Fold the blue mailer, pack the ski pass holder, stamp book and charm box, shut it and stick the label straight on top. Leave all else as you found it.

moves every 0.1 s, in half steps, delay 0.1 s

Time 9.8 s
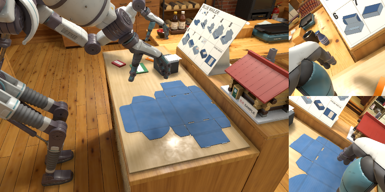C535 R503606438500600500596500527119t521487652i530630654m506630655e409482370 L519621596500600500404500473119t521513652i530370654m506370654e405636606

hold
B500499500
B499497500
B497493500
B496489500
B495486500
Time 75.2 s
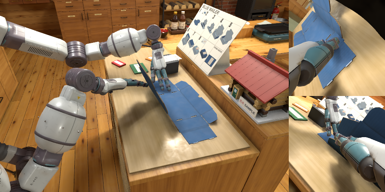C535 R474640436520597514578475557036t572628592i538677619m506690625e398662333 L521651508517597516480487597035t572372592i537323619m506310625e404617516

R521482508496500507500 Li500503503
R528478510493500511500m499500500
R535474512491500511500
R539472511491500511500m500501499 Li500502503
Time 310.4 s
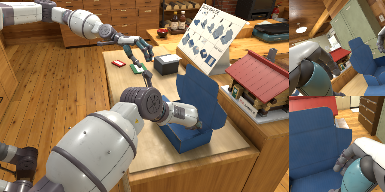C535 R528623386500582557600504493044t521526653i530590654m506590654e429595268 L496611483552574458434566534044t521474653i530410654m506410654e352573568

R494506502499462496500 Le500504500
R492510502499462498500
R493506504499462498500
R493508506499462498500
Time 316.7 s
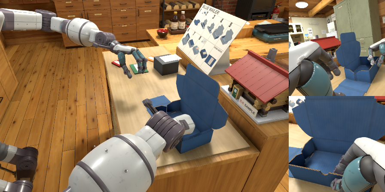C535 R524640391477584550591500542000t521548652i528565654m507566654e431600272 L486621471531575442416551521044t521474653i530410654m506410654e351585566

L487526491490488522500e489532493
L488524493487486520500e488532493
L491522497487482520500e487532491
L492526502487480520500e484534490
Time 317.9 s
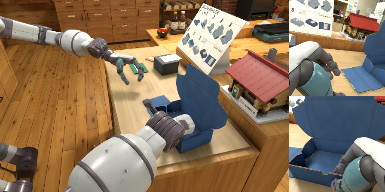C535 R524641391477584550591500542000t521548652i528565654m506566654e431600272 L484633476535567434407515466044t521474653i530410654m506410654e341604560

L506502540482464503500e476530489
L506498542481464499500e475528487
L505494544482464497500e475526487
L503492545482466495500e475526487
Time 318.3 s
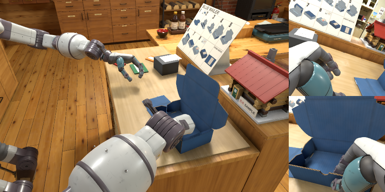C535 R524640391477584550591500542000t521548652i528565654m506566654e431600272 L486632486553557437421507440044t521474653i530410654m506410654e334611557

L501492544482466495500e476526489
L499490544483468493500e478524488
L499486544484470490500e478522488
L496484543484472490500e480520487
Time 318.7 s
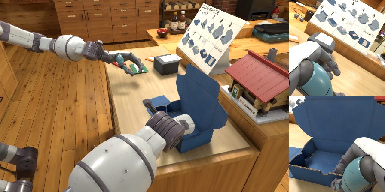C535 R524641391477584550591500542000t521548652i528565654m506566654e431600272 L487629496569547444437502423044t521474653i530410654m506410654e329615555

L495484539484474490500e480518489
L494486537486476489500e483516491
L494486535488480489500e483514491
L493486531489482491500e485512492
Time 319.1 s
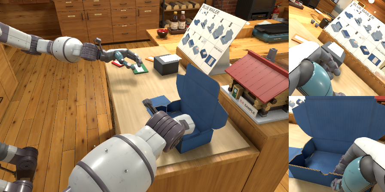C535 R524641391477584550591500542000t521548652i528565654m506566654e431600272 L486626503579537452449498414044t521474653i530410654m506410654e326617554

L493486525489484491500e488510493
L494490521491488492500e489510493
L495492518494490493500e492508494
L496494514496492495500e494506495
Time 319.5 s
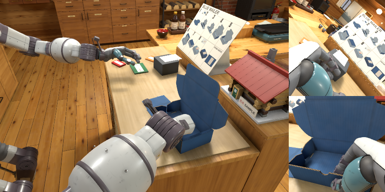C535 R524641391477584550591500542000t521548652i528565654m506566654e431600272 L485623509586529458458495410044t521474653i530410654m506410654e323619553

L498494507497496497500
L499496502498498499500
L500500500
hold
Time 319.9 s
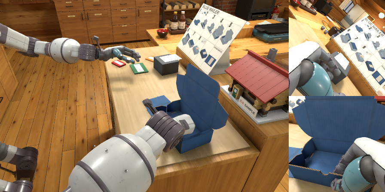C535 R524641391477584550591500542000t521548652i528565654m506566654e431600272 L484622511588526460460493408044t521474653i530410654m506410654e322620552

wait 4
L499500502
hold
hold
Rt502525489i501483492
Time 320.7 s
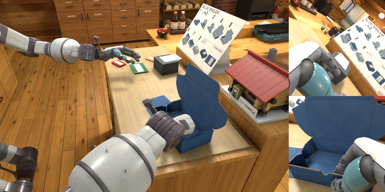C535 R524641391477584550591500542000t521548652i528565654m506566654e431600272 L484622511588526460460493408044t521474653i530410654m506410654e322620552

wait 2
R501492498502500501500 L500502500
R501486496507500504500 L500506500
R503482495512500505500 L499510498
R499484498514502504500 L501512498
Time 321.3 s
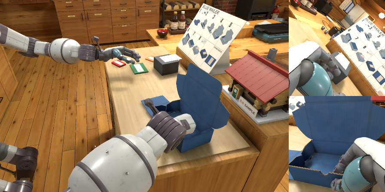C535 R524639390475582552591500542000t521548652i529565654m506566653e430600272 L484623511588527460460493408044t521474653i530410654m506410654e322620552

R488486508512508505500 L502512499
R475488520509512503500 L501512502
R467492531507514502500 L499512502
R465494536507512502500 L500512500
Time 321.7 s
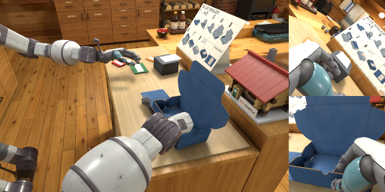C535 R521636393477577560593500537000t521548652i529566654m506566653e428600270 L485625511588527460460493408044t521474653i530410654m506410654e322622551

R467496535507510502500 L501512498
R469498534504510501500 L501512498
R467498535504510501500 L500512500e499502498
R465494536504508501500 L498512501e498502499
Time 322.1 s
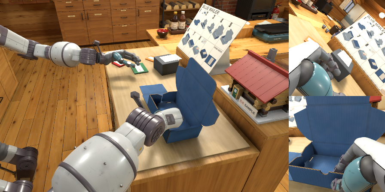C535 R514635401481574564596500529000t521548652i529566654m506566653e426602269 L485628511588527460460493408044t521474653i530410654m506410654e321623550

R467496535505508503500e497510505 L498512501e498504499
R469498536505508503500 L500512500e499506496
R472500538504510501500 L502510499e499504496
R471502536504510501500 L502506499
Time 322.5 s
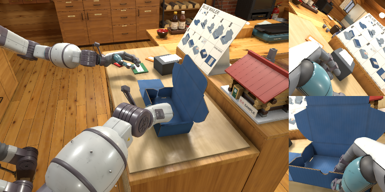C535 R507634408484572568597500523000t521549652i529566654m506566653e425604270 L485630511588526460460493408044t521474653i530410654m506410654e321624549

R470502534504510501500
R469504534504510501500 L500502500
R467502537504510501500
R470500538504510501500
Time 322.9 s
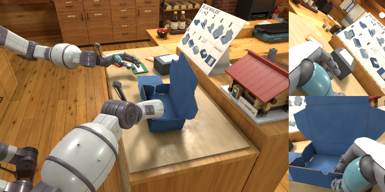C535 R501635416489570571599500515000t521548652i529566654m506566653e424611273 L485631510588526460460493408044t521474653i530410654m506410654e321624549

R470500540504510499500
R470504540502512499500
R468504541502512501500
R470500538504510501500e495538533
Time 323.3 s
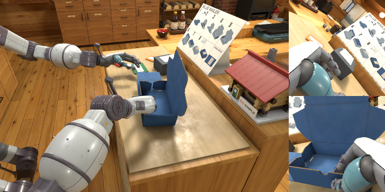C535 R495635424495568573600500507000t521548652i529566654m506566653e422620279 L485631511588527460460493408044t521474653i530410654m506410654e321624549

R476500530504508499500
R484500522502506499500
R491500513
hold
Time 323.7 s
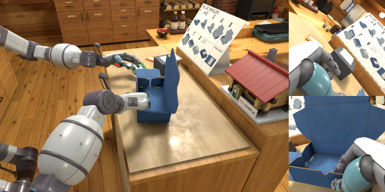C535 R491635430499567574600500502000t521548652i529566654m506566653e421627285 L485631511588526460460493408044t521474653i530410654m506410654e321625549

hold
hold
L502508499
L507516496
L512522492
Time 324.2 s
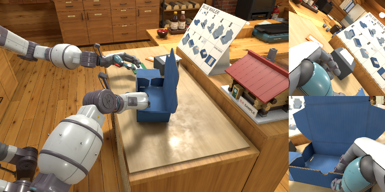C535 R491635430499567574600500502000t521548652i529566654m506566653e421627286 L485632510588527460460493408044t521474653i530410654m506410654e321625548

L518522490
L522518489
L526514490e525516486
L528512488e528514488
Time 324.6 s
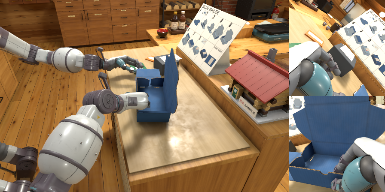C535 R491635430499567574600500502000t521548652i529566654m506566653e421627286 L489636509588526460460493408044t521474653i530410654m506410654e324629545

L528512488e529516485
L529512485e528518483
L531508484e532518482
L531506486e532516482
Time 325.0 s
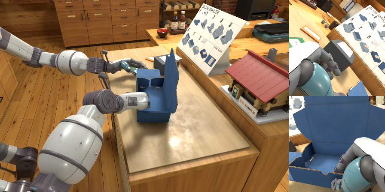C535 R491635430499567574600500502000t521548652i529566654m506566653e421627286 L495638506588526460460493408044t521474653i530410654m506410654e330633542

L529506485e530514483
R501502502498500501500 L524504489e523510487
R499504504496500501500 L516506491e516508491
R499506504492502500500 L508502498
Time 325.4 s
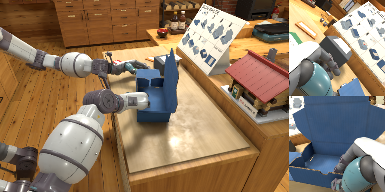C535 R491635430498568574600500502000t521548652i529566654m506566653e421627286 L501639503588526460460493408044t521474653i530410654m506410654e336635539

R499508504490502501500
R498508507490502501500
R498508509487500500500 L500500500
R500508508487500500500
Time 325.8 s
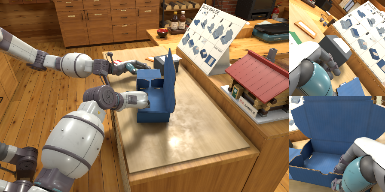C535 R491637431499573569600501501000t521548652i529565654m506566654e423628289 L501639503588526460460493408044t521474653i530410654m506410654e337636538

R502508508487502500500 Lt500501500
R500510508487502500500
R498510509485502500500
R500510508486502502500
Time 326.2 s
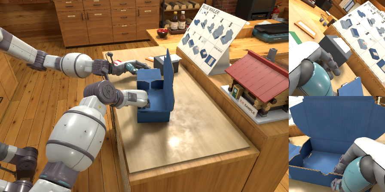C535 R491639433500579561600500500000t521548652i529565654m506566654e427628294 L501640503588526460460493408044t521474653i530410654m506410654e337636538

R501512510488502502500
R502512508490502501500
R501510504492500500500
R501506502
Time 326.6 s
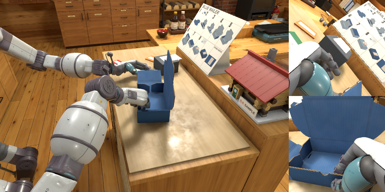C535 R491640434501583556600500498000t521548652i529565653m506566654e429628297 L501640503588526460460494408044t521474653i530410654m506410654e337636538

hold
hold
R500504500 L499494496499500502500
R500506500 L498488492497500505500
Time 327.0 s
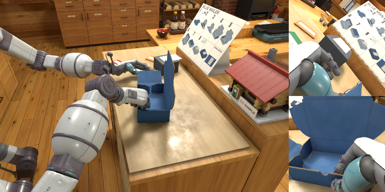C535 R491641434501584555600500499000t521548652i529565653m506566654e430628298 L501640503588526460460493408044t521474653i530410654m506410654e337636538

L497482490496498507500
R498508501 L497478489495498510500
Rt503525490i500484493 L496476487495498512500
L497476484495500512500t501500499e522476518
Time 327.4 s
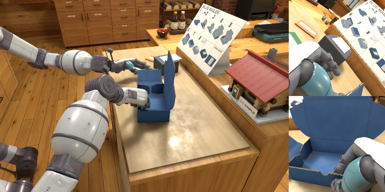C535 R491641434501584555600500499000t521548652i529565654m506566654e430628298 L500635500587531460462488408044t521474653i530410654m506410654e339633540

L500478479495500512500
L502478479496500514500t501501500
L501478477496500514500
L501480477496500514500
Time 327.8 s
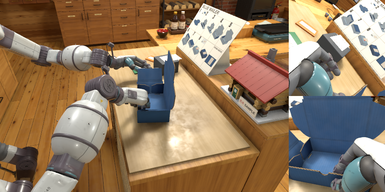C535 R491641434501584555600500499000t521548652i530565654m506566654e430628298 L500631496584537459464481409044t521474653i530410654m506410654e345630542

L503484474496500514500
L503484476496502514500
L504488480497502511500e526488503
L503492489498500507500e520490502
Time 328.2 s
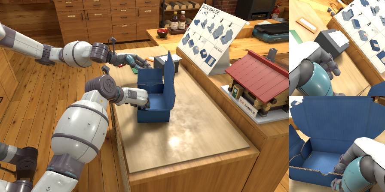C535 R491641434501584555600500499000t521548652i530565654m506566654e430628298 L500628491580543458465475410044t521474653i530410654m506410654e351628542

L503496495
hold
hold
hold
L501500496499500504500t501501501
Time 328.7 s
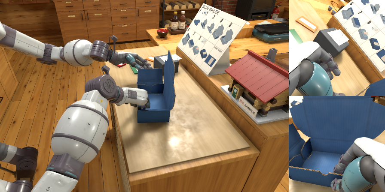C535 R491641434501584555600500499000t521548652i530565654m506566654e430628298 L501627490580543458466475410044t522474653i530410654m506410654e352628542

L502498491500500506500
L503496482498498509500
L502496480499498511500
L504494478499498511500
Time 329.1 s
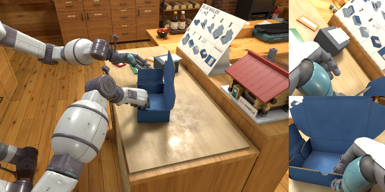C535 R491641434501584555600500499000t521548652i530565654m506566654e430628298 L501627488577547458468472410044t522475654i530410654m506410654e356628541

L502494480499498511500
L502494479497498511500t499500499
L502494479499500511500
L502496485499500511500e524492497
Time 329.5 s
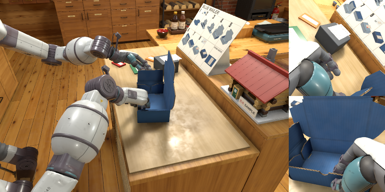C535 R491641434501584555600500499000t521548652i530565654m506566654e430628298 L501626484575552458471469410043t522474653i530410654m506410654e360628539

L502496491e519490501
L501498498499500504500
Lt500502500
L502500499
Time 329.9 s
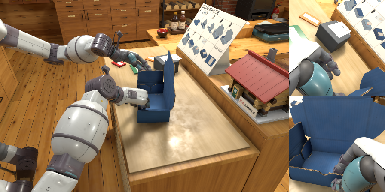C535 R491641434501584555600500499000t521548652i530565654m506566654e430628298 L501625482572555458472467410043t521473653i530410654m506410654e364627539

Lt500502501
Lt500502501
hold
L501500496501498502500
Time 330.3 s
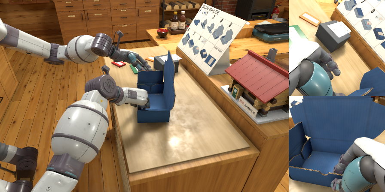C535 R491641434501584555600500499000t521548652i530565654m506566654e430628298 L501625482572555458472467410044t521474653i530410654m506410654e364627539

L499498490501498504500
L499498482500496508500
L499498477500494513500
Ri499485493m500489494 L501498475498494515500
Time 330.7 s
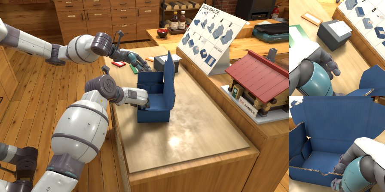C535 R491641434501584555600500499000t521548652i530565654m506566654e430628298 L500625480571558460476466409044t521474653i530410654m506410654e367627537

L500500473498494515500
L501500475500494515500
Ri500484493m501490495 L501500475501494516500
L501500477501494516500t499504500
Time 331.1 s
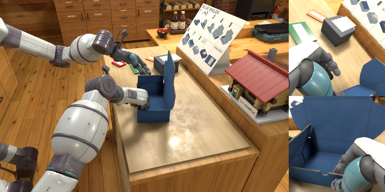C535 R491641434501584555600500499000t521548652i529565653m505566653e430628298 L500625475566565462483464408042t522472653i530410654m506410654e375628532

L501506475498494515500t499505500e537494478
L501512475498496515500
L502516479498496515500t498506500
L501518481500498515500
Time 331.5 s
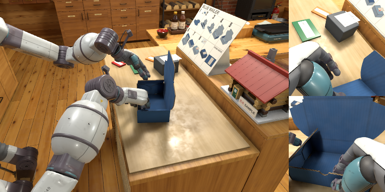C535 R491641434501584555600500499000t521548652i530565654m506566653e430628298 L499626470560571464491461408043t522473653i530410654m506410654e382627528

L499518482500498513500
L500518485499498511500
L500522487500496513500
L505522490502496514500t498502501
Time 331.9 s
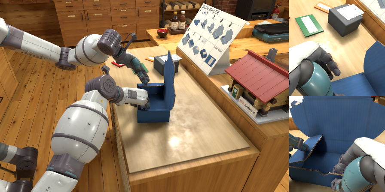C535 R491641434501584555600500499000t521548652i530565654m506566653e430628298 L499630467554576465497460408046t521476653i530410654m506410654e388628523

L510522493508496512500t499501501
L514518498510496512500t499500501
L513510500509496510500t500498500
L509504502t501493499i500502500m500502500
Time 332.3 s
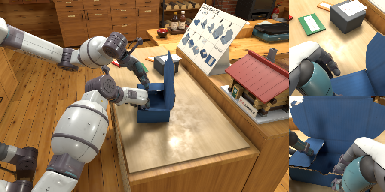C535 R491641434501584555600500499000t521548652i530565654m506566653e430628298 L501634466549582470502464407048t520478654i530410654m506409654e392627520

L504504501t501496499i499500500m500501500
Lt501496499i500499500
Li500499500m500499500
hold
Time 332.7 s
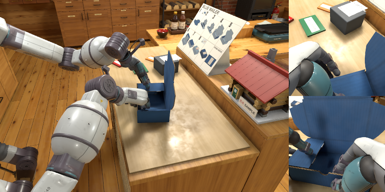C535 R491641434501584555600500499000t521548652i530565654m506566653e430628298 L501634466548583471503465406045t521475653i530410654m506410654e393626519

R498506501t502513496i500492497m500495498 Lt501498500
R498502501t499500500i500499500m500499500
R498500501t500499500i500501500m500501500
Re504496499
R498492499t500500499i500501499m500501499 Lt500498500
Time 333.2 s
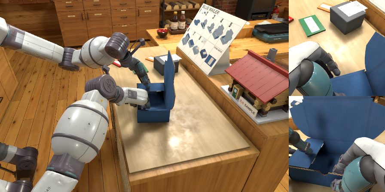C535 R491641434500584555600500499001t521546653i530567654m505568654e430628298 L501634466548583471503465406044t522474653i530410654m506409654e393626519

R500478494t500499500
R502458487t500495500i500505500m500505500
R502442480t500491500i500510500m500509500
R504444480499496496500t500492501i500509501m500508501e516468483 Lt500499500
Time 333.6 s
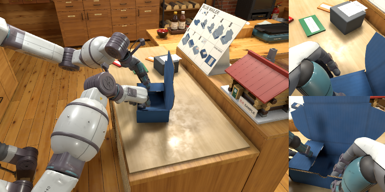C535 R491636433500584555600500499004t521545652i530568653m505569653e431626297 L501634466548583471503465406044t522474653i530410654m506409654e393626519

R505458490497486489500t500497501e512466478
R511474497494478481500
R515484500494474479500t501501500
R518490503496472478500
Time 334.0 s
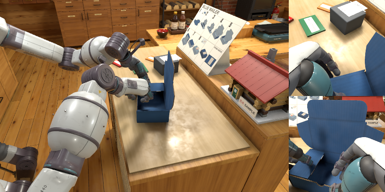C535 R492627430503585553599492507019t521538653i530577654m505577654e434620293 L501634466548583471503465406044t522474653i530410654m506409654e393626519

R522492504495472476500 Lt499500500
R525494505495472476500
R523494506495472476500
R521496506495472476500
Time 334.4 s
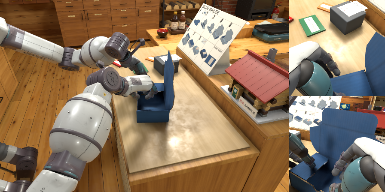C535 R497625431507587549592476530018t521539653i530577654m505577654e435614288 L501634466548583471503465406044t522474653i530410654m506409654e393626519

R518498505497472476500
R516500504497472476500 L500502500502500499500
R515500502495472476500e508466479 L500502500504500499500
R515498502495472476500 L499504498506498498500
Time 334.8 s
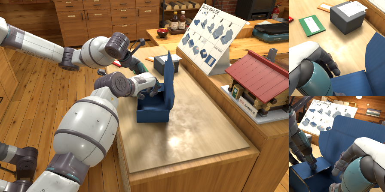C535 R500625432512587548581463547018t521539653i530577654m505577654e436611286 L501634466548583471503466406044t522474653i530410654m506409654e393626519

R513500500496472478500 L499508496508498498500
R511502501496472478500 L501510496507498496500
R511502501495472476500 L501508496507500496500
R511502503495470476500 L501508496507500496500
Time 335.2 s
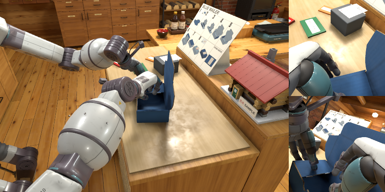C535 R503625432517587547562454563018t521539653i530577654m505577654e438603283 L501635466550583476504470405044t521474653i530410654m506409654e393626518

R511502501494470479500 L499510496510498497500
R511500501494472479500 L499512496510498497500e503496503
R511502501496472478500 L499510498510500497500
R509502502496472478500 L499508498507500496500
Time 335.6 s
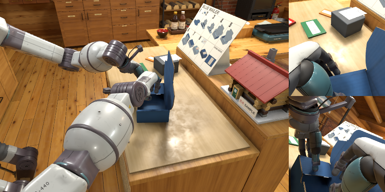C535 R506625433522585547539448576018t521538653i530577654m505577654e442593281 L501637465552583481504476403044t521474653i530410654m506409654e394626518

R508500500496472478500 L501506496508500498500t499500500
R510500497494476481500e524432503 L501508496508498498500
R510500499495482485500e516456506 L501506498506498498500
R504500501497488490500e510482505 L500506500504500499500
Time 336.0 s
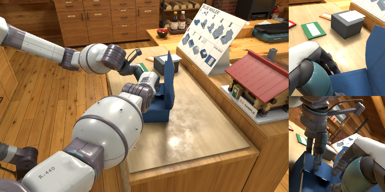C535 R508625433526583549515446583018t521538653i530577654m505577654e447580281 L501638465554583486504481402044t522474653i530410654m506409654e394626518

R501502502e503496503
R500502500
hold
L500504500
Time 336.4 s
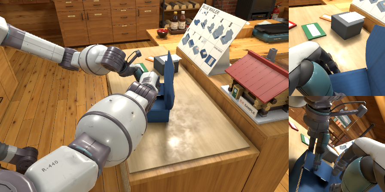C535 R509625433528583549509447584018t521538653i530577654m505577654e448577281 L501638465555583487503482402045t521475653i530410654m506409654e394626518

hold
Lm500501500
L501504502502500499500i500504500m500505500
L499506502504500499500t500499500
